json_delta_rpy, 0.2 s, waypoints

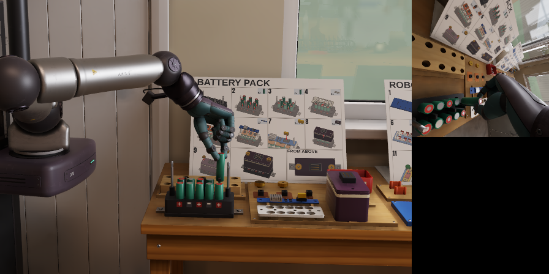R 490 31 126, 34 -21 -92, 50 86 -1, 5, tips 15 32 124, 16 60 125, 7 45 63, -10 43 56, -22 42 51. Base. Camera 734 -1326 475, -20 96 -22, 98 20 1

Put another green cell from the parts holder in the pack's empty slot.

{"arm": {"position": {"x": -1.4, "y": 0.2, "z": -24.3}, "rotation": {"roll": -0.1, "pitch": -0.5, "yaw": 0.0}, "grip": 0.00, "thumb": {"thumb_x": 1.1, "thumb_y": 12.9, "thumb_z": -3.9}, "index": {"index_x": 2.0, "index_y": -12.9, "index_z": -4.5}, "middle": {"middle_x": 0.0, "middle_y": 0.1, "middle_z": 0.0}, "ring": {"ring_x": -0.1, "ring_y": 0.2, "ring_z": 0.0}, "little": {"little_x": 0.3, "little_y": 0.0, "little_z": -0.1}}, "base": {"forward": -0.1, "left": 0.0, "turn_left": 0.0}}
